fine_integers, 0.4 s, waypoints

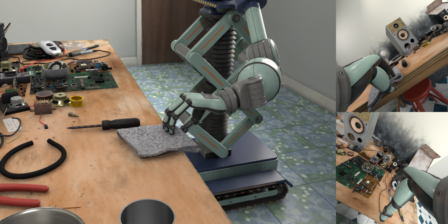R 506 30 278, 0 0 -100, 100 0 0, 96, tips 15 -12 123, 21 106 124, 4 106 125, -13 107 122. L 468 713 13, 63 0 -77, -77 4 -63, 18, tips 15 -31 124, 21 -63 126, 4 -63 126, -13 -58 122. Camera 721 1451 404, -28 -87 -41, -95 30 2
50572,3017,27777,-22213,-22214,10,9600,1492,-1201,12307,2112,10563,12425,393,10631,12533,-1256,10666,12163,46768,71254,1262,-17890,18556,-6423,1760,1498,-3051,12425,2083,-6328,12574,391,-6294,12595,-1284,-5759,12246

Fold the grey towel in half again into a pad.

50561,3066,27775,-22214,-22220,13,9600,1492,-1201,12307,2112,10562,12425,393,10631,12533,-1256,10666,12164,46767,71251,1089,-18056,18542,-6354,0,1498,-3728,12432,2087,-5438,12519,382,-5461,12529,-1261,-4843,12128
